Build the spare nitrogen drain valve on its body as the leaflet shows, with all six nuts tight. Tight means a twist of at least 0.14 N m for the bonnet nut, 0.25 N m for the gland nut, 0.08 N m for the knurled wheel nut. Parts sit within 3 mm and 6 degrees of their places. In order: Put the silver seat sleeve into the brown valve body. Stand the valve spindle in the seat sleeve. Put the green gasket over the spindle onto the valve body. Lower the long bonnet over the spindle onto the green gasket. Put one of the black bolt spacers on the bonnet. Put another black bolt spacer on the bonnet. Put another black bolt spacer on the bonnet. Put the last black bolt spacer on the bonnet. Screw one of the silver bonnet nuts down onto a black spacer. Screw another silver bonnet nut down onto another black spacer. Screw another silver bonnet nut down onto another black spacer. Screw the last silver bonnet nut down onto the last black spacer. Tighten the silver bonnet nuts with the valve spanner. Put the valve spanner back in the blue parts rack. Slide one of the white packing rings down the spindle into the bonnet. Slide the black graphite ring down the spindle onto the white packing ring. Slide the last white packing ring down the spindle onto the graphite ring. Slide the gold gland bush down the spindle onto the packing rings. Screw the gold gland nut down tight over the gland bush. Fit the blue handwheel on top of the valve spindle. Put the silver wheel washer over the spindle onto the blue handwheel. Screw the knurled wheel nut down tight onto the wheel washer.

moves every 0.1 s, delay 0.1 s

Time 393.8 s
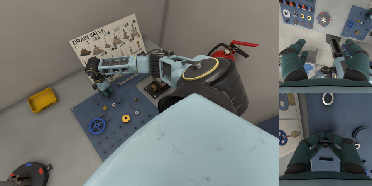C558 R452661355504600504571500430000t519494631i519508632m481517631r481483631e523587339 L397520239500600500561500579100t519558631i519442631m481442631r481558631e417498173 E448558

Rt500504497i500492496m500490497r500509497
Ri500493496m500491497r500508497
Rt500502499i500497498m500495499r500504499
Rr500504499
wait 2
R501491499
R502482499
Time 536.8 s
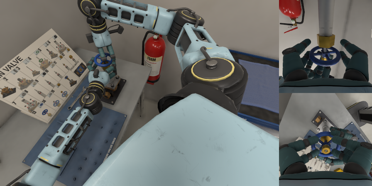C558 R464601364501600500538500408027t519478609i519522609m481522609r481478609e538560350 L460608361504507600400501504073t519545631i519456631m481453631r481547631e435594233 E448558

Lt500507500i500493500m500539495r500462495
Lt500509500i500491500m500536497r500465497
Lm500535498r500466498
Lm500534498r500467498
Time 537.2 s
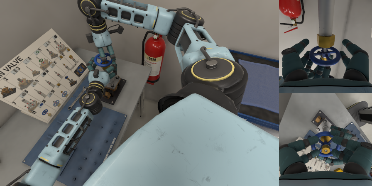C558 R464601364501600500538500408027t519478609i519522609m481522609r481478609e538560350 L460608361504507600400501504087t519552631i519449631m481452632r481547632e435594233 E448558

Lt500501500m500533498r500468498
Lm500532498r500469498
Lr500471498
Lm500531498r500472498
Lm500529498r500473498
Lm500528498r500475498
Lm500527498r500476499
Lm500526499r500477499
R500499499t500495501i500505501m500504501r500496501 Lt500505500i500494500m500520501r500484501
R500498499t500493503i500507503m500506503r500494503 L500500497t500507500i500493500m500516502r500488502
R500496499t500494503i500506503 L500499494m500514503r500490503
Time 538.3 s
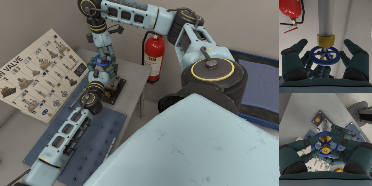C558 R464601364501600500538500408031t519476610i519523609m481524609r481477609e538560351 L460608361504507600400501504095t519556631i519445631m481452633r481547633e435594233 E448558

R501491499r500496503 L500499487m500511502r500492502
R501485498 L499498478m500509502r500494502
R500478498m500501501 L498497466m500506501r500496501
R500471497 L498496455m500503501r500498501
